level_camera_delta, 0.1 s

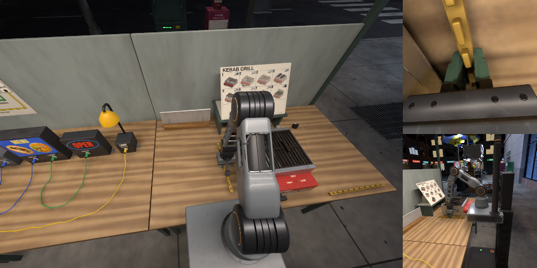R 133 784 424, 0 100 0, -99 0 -15, 16. Base. Head -8 50. Camera 802, 0 77 64, 100 0 0

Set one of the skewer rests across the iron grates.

R499481499500500500485 B500500500
